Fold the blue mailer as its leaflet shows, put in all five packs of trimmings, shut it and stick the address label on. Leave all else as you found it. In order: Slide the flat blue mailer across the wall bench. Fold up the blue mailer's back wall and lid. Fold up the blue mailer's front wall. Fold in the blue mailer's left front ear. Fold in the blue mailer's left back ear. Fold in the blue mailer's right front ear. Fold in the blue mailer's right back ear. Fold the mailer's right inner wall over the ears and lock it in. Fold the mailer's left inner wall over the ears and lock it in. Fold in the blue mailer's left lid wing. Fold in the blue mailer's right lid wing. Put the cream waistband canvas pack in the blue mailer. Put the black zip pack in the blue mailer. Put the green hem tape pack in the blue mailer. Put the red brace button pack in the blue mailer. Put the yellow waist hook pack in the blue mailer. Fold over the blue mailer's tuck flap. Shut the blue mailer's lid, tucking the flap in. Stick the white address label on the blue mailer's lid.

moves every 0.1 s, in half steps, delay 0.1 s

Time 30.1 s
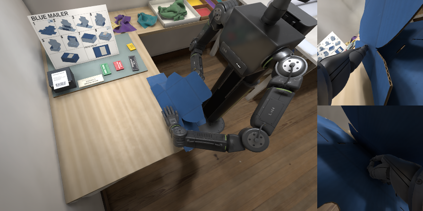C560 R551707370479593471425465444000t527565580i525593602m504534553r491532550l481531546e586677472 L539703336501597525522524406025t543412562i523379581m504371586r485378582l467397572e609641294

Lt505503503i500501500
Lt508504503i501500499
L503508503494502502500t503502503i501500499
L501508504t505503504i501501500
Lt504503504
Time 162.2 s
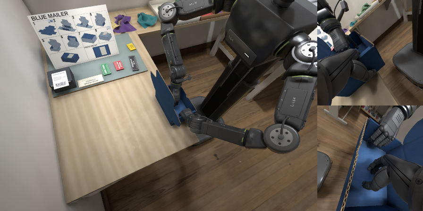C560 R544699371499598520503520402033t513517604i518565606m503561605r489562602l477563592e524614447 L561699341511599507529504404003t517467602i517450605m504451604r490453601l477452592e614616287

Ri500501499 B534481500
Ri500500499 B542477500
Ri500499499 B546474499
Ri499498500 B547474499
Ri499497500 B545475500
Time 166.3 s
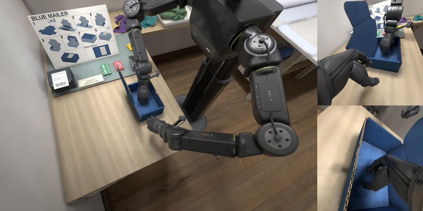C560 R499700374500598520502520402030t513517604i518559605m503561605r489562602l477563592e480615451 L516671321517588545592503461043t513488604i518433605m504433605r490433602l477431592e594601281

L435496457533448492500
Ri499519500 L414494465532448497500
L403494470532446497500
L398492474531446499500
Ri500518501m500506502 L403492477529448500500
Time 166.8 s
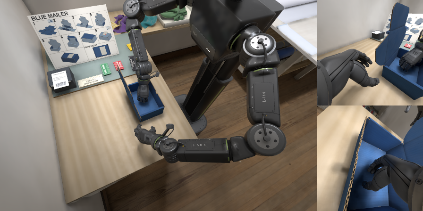C560 R499700374500598520502520402031t513517604i517560604m504561605r489562602l477563592e480615451 L500670313500573568600502498044t513489604i518432605m504433605r490432602l477431592e589605282

Ri500518501 L433494485521464500500
L464496492511480501500
Ri500518501
Rm499506502
hold
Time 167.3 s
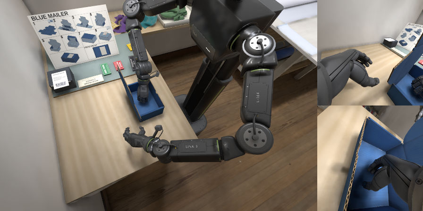C560 R499699374500598520502520402031t513517604i517561605m504561605r489562602l477563592e480615451 L488668311485565575598501518044t513489604i518432605m504433605r490432602l477431592e584609284

hold
Ri501518501 L486514536
L478526567t500501500i500499500m500499500r500499500l500499500
L502524577
Rm499505502 L535516563t500503500i500498500m500498500r500498500l500497500
R501516502502500501500i501518501 L558512554502500499500i500498500m500498500r500498500
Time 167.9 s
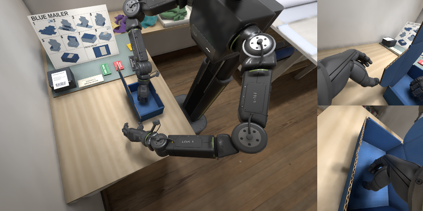C560 R499699374500598520502520402031t513517604i517561605m504561605r489562602l477563592e480615451 L487671319485565575598501519045t513489604i518432605m504432605r490431602l477430592e581610285

L562512554t500504500i500498500m500498500r500498500
L548508563t500507500i500497500m500497500r500497500l501499500
Rm499505502 L529502571500500500500t501506500i500498500m500498500r500498500
L505484567500494500500t502509500i500498500m500498500r500498500l500498500
L484468559500486500500t502500500i500503500m500503500r500503500l500503500
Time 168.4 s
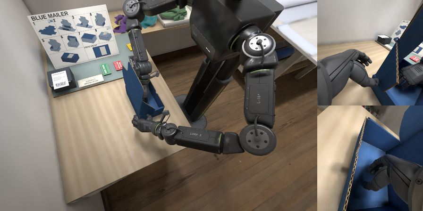C560 R499699374500598520502520402030t513517604i517560605m503561605r489562602l477563592e480615451 L497673331485564575598501519049t511490604i518428605m503429605r489428602l477427592e588609284

Ri502519501 L466458548502468499500t502496500i500505500m500505500r500505500l500505500e457462496
Rm499506502 L457458538502454499500t502491500i500508500m500507500r500508500l500506500
L452472529499452498500t502487500i500511500m500511500r500511500l500509500
L450484521499460498500t502488500i500512500m500511500r500512500l500511500e460514512
L460492514499474498500t503502500i500512500m500511500r500512500l500510500e470516511
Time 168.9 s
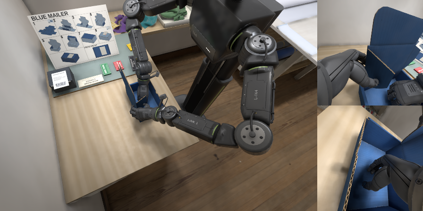C560 R499699374500598520502520402031t513517604i518560605m503561606r489562602l477563592e480615451 L490666341468564570592501540039t510488604i518436605m503436605r489436602l477434592e580603283

Ri501520501 L475494507t503500500i500499500m500498500r500502500l500503500
L489496503500494500500t503495500i500497500m500496500
Ri501520500m500505502 L494496502m500495500r500497500
R501518504m500505501 Lt502490499i500503499m500502500r500503500l500503500
L498498499500498500500t502492499i500505499m500504500r500504500l500504500
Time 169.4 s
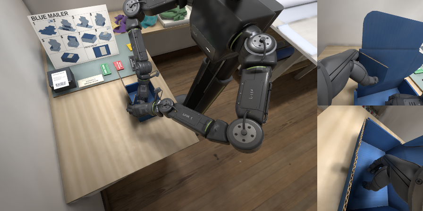C560 R499699374500598519502519402031t513517604i518560606m503562606r489562602l477563592e480615451 L485665343461564566586500550030t511483604i518441605m503440605r489443602l477441592e576605285

Rm500504501 L498500499t502493499r500504500l500504500
Ri501521499 Lt501493499i500503500m500503500r500503500l500503500
hold
Lt501493499i500502500m500502500r500502500l500502500
L500500500t501492498i500503499m500503499r500502500l500502500
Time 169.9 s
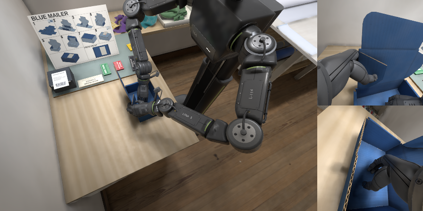C560 R499699374500598519502519402032t513517604i518561605m503562605r489562602l477563592e480615451 L485665343461564566586500551020t512478604i518447605m504444605r489448602l477446592e576605285

Ri500519500m500503502 Lt500491498i500505499m500503499r500503500l500503500
Lt500491498i500505499m500503499
Rm501502501 Li500505499
hold
Ri500518500 Lt500496499m500501500r500502500l500502500
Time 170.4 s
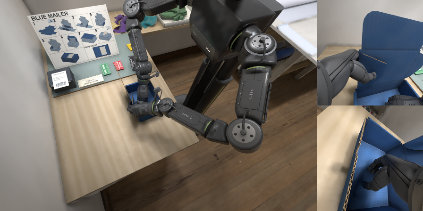C560 R499699374500598519502519402032t513517604i518562605m503562605r489562602l477563592e480615451 L485665343461564566586500551010t512472603i518450604m504448604r489451602l477450592e576606285

Lt500498500
Lr500502500
Rm500502501 Lt500496499i499503500m500501500
Ri499517500 Lr500501500
L505500496500504500500t500499500i500501500r500500499
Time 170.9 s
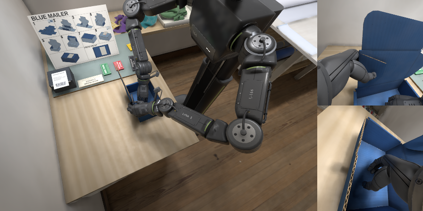C560 R499699374500598519502519402032t513517604i518562605m504562605r489562602l477563592e480615451 L485665343461564566586500551009t512472604i518451604m504449604r489452602l477451592e576605285

Ri499517501m500501501 L512500492500508500500t500501500i501500499m500499500r500499500
L522500483500518500500t500501500i501498499m500498500l500499500
Ri499516501 L528498475500528500500t500499500i500501500m500499500r500501500l500501500
L526496467500542500500t500498500i500501500r500501500l500499500
Ri500516501 L523496460500548500500t500500499i500499499m500497500r500498499l500497500
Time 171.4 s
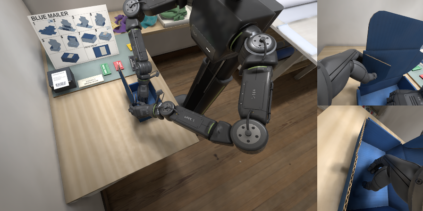C560 R499699374500598519502519402032t513517604i517562605m503562606r489562602l477563592e480615451 L488665341466564569590501543014t512475604i518449604m504448604r489451603l477451592e579604284

L520494442500542500500t500508500i500491500m500491501r500488499l499489500
L524490426500528500500t500503500i499496500m500497501r500491500l500494500
L542480418496514499500t500507500i499493500m500494500r500491500l501492500
Rm500501500 L565472418489506497500t500502500i500498500m500498500r500497500l501494499
L583466421487502498500t500508500i500492500m500492500r500493500l500490500
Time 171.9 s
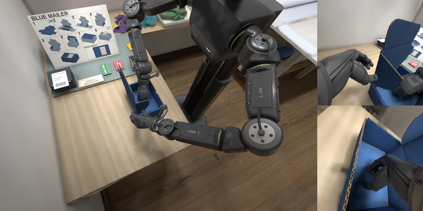C560 R499699374500598519502519402031t513517604i517561606m503561606r489562602l477563592e480615451 L494663328485565575598501519024t512479604i518442605m504443605r489441602l477443592e583596282

L583466429486500496500t500508501i500492501m500492501r500492500l500491500
L561476453l500493500
hold
Ri501517500m500499500
Lm500499500
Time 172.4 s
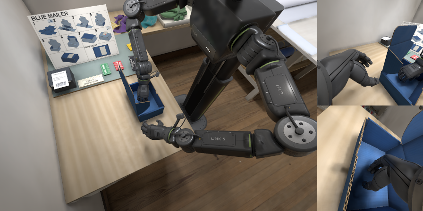C560 R499699374500598519502519402032t513517604i517561606m503562606r489562602l477563592e480615451 L508657315486570570598501519043t512489605i518433606m503433606r489432602l477431592e598587280

hold
hold
R500490513 L504500513486498508500
R497466518 L508504527472494517500
R496448516 L517508535465494517500
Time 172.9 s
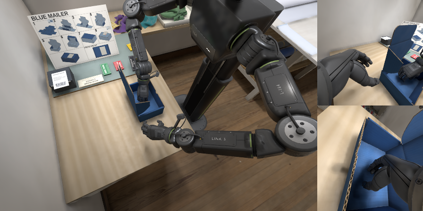C560 R499699374500598520502520402032t513517604i518563606m504561606r489562602l477563592e480615451 L508658315486572568598502519044t512489605i518433606m503432606r489432602l477430592e598587280

R496442514i500494500 L525510534466496510500
R498444513i500486500 L530512531466496504500e502482499
R496442514i499486499 L543518533463500494500e511494501
R492434515 L561530536459504483500e517504501
R492426515 L578536539458510473500e521506502
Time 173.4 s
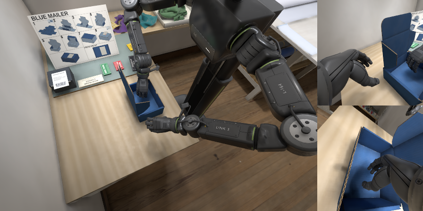C560 R498688377499598521501521402033t513517604i518564606m503561606r489562602l477563592e478608456 L512660321477585548597514521044t512489605i518433606m503432606r489432602l477430592e601584280

R491422519499500498500t500499500m500501499r500501500l500501500 L588536545459516468500t501499500i500502500m500502500r500502500l500501500e515508502
R473436548492506488500 L567536564466516469500t501498500m500501500r500503500l500503500
R448454584479510473500t500498500i500502500m500502500r500502500l500502500 L535536590473512473500t501492499i500504499m500502499r500506500l500506500
R430472615470516461500l500502500 L506536611477506480500t500496500i500504500m500504500r500503500l500502500e383552499
R419480628467520458500t500498500i500503500m500503500r500502500l500503500 L492534621480502483500t500499500i500501500m500502500r500504500l500503500e374580511
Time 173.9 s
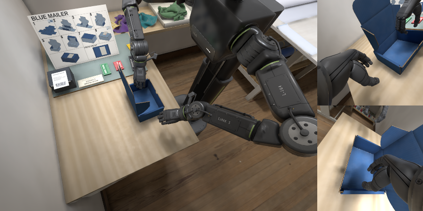C560 R494674384506598517500517401033t513516604i517562605m503562605r489563602l477564592e477599468 L527668330498597524599499511040t513487605i518435605m503434605r489435602l477434592e599586280

R418488610468530457500t500498500r500502500 L475528620483502484500t500495499i500504500m500502500e356582528
R421494578477540457500m500502500l500502500 L454518612483504484500t500499500i500501500m500501500r500501500l500500499
R422500554482546455500t500497500i500502500m500502500r500503500l500503500 L434514607485506484500t500496500i500502500l500501500
R421504542486548454500r500502500l500502500 L423514604485508484500t500491498i500505499m500504499
R418502527485550456500t500497500i500502500m500502500r500502500l500502500 L418518595485508486500t500501500i500501500m500502500e348516591
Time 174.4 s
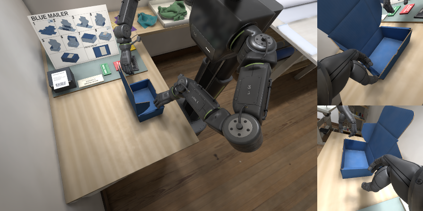C560 R478671404537593492481499402039t513514604i517565605m503565605r489566602l477568592e487599493 L521674354511599510599488509032t513482604i518439605m503437605r489438602l477436591e567600287

R419500508484552459500 L420526580488506487500t500503500i500499500e376512589
R416498477483554463500 L423544544491504492500e419518570
R415498452482556468500 L429566507e457528546
R414496434481558470500e489550455 L443590484e484544530
R416496429479558473500e495558456 L460606477e495556526
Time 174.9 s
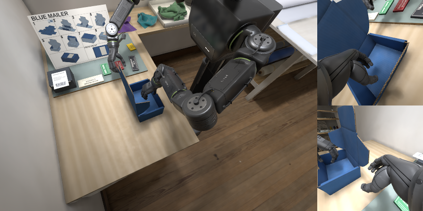C560 R460671403554576464446499416044t512511604i517567605m503567605r489568602l477570592e488606492 L504682368521598501598479506030t513482604i518439605m503439605r489438602l477437592e543604303

R438498447484544480500e500550466 L476594484e499552523
R468498470 L489568491
R490498488497512497500 L496544495
L501532496
L503522497
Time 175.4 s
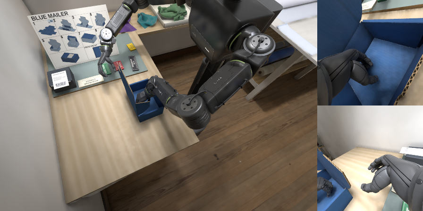C560 R448670393551564443425501434044t512511604i517567605m503567605r489568602l477570592e488613486 L498699365521598501598479506031t513482604i518439605m503439605r489438602l477437592e542613308

L505518496
Li500497501
Li500496502m500497501
hold
Li500494503m500495502
Li500493502
Li501492502m500495502
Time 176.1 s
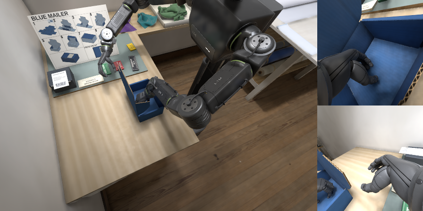C560 R448670393550564442424500435044t512511604i517567605m503567605r489568602l477570592e488614486 L497700365519598502598481506028t513482604i517443605m504441605r489438602l477437592e543614308

R499498496 Li501491502
Li501491502m499495502
Li501490502m499494502
Li501489502
hold
Li501488502m499494502
Li501487502
R511502486 Lm499494502
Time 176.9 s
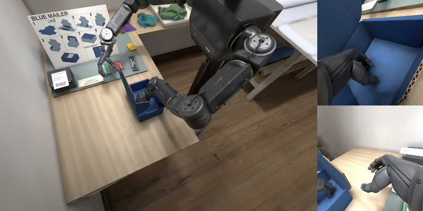C560 R448670393550564442424500435044t512511604i517567605m503567605r489568602l477570592e487614485 L497700365518598502598482506029t513482604i517442605m503440605r489438602l477437592e543614308

R532508459 Li501486501
R553512447i500501500m500501500r500501500l500501500 Lm500494502
R569510467 Li501486501
R577510498t500497500i500503500m500503500r500503500l500503500 Li501485501m500493502
R580510516
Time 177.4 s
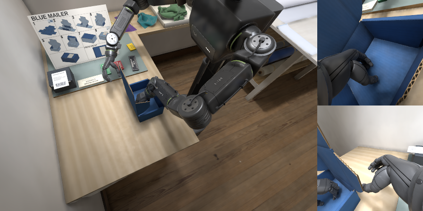C560 R457672387550565442424500435044t512511604i517568605m503568605r489568602l477571592e487614484 L498700365519598502598481506029t513482604i518442605m504440605r489438602l477437592e543614308

R579510512t501494500i500504500m500504500r500504500l500503500 Li501484501
R577504492t501493501m500503500 Li501484502
R569492471499502498500t502492501 Li501484502
R553474455499508498500t502492500 Li501483502
R536460445498520499500t502503500i500495500m500495500r500495500l500496500e446408439
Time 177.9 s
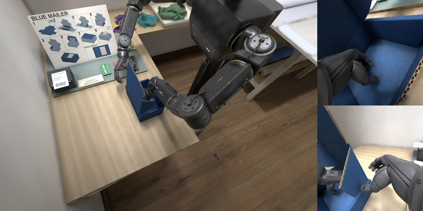C560 R472672386550565442424500435053t511507605i517572605m503572605r489573602l477574592e488611489 L498700365519598501598481506030t513482604i518441605m503439605r489438602l477437592e543614308

R514456444498536501500t502504500e441388413
R497464449502546499500t502510500i500491500m500492500r500491500l500493499 Li501482501m499494503
R483478451504546501500t502512500i500488500m500489500r500488500l500490500
R481490456504538501500t502499500i500488500m500488500r500488500l500489500
R484496467i500489500m500488500r500489500l500489500 Li501481500m499494502
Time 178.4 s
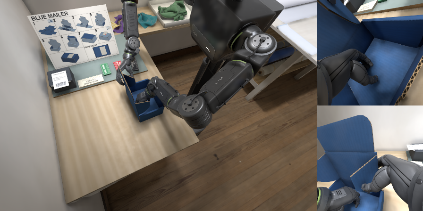C560 R474665374534564431410500457035t511513604i517560605m503561605r489560602l477564592e478592474 L498700365518598501598482506030t513482604i517441605m503438605r489438602l477437592e543614308

R490496480502512501500t502505500i500501500m500502500r500499500l500497500
R495496489t502510499i500503499
R498496492t503515499i500500499m500503499r500501500l500501500 Li501480501
R500498494500502500500m500498499r500497500l500497500 Li502480501
R499498496 Lm500495503
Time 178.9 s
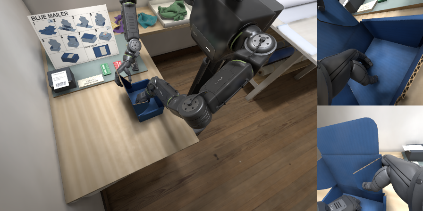C560 R472664371528565429407500464028t511517604i517556604m503559605r489556602l476558592e476589467 L498700365518598501598482506031t513482604i517440605m503438605r489438602l477437592e543614308

Rt501505499i500497500m500497500r500497500l500496500
Rt501506499i500496500r500497500
Rt501507499m500498500l500498500
Rt500508499i500496499m500497500r500498500l500498500 Li501479500
Rt500505499r500498500l500498500
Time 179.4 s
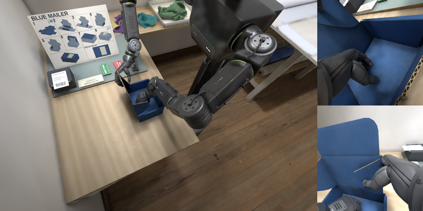C560 R472664370527564429407500464019t512522604i517552605m503555604r489552602l476553592e476589466 L498700365518598501598482506030t513482604i518440605m504438605r489438602l477437592e543614308

Rt500505499i500496499m500498500r500497500l501497500
Rm500498500
Rt500506499i500496499 Lm499496502
Rt500508498i500496499m500498500r501497499
Rt500509498i500496499
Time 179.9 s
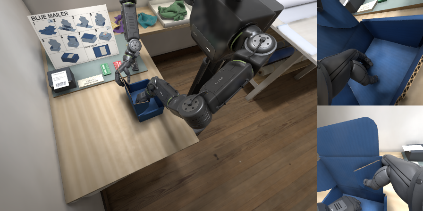C560 R472664370527565429407500464014t512525604i517550604m503552604r489549602l477550592e476589466 L498700365518598501598482506030t513482604i518440605m503438605r489438602l477437592e543614308

Rt500509498i500495499m500498499l500499500 Li501478499
Ri500495499r500498499l500498500
Ri500495499m500498500r500498499l500498500
R501500502500498500500t500503499i500497499l500499500 Li501480500
R500502508500494500500t500500499i500500499m500501500r500500501l500501500
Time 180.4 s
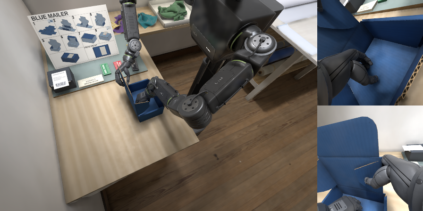C560 R472664370527565429407500464006t512529603i518547604m503549604r490547602l477548592e476589466 L498700365518598501598482506032t513482604i518437605m503439605r489438602l477437592e543614308

R498502515500488500500t500499500i500501500r500501500 Li501481500
R496500528500480500500t500499500i500502500m500502500r500501500l500502500 Li501482501
R494498535499468498500t500501500i499500500
R488496537498456499500t500501499i500500499m500502500r500501500l500502500
R475496543500452500500t500498499i500502499m500504500r500503500l500504500 Li500483500
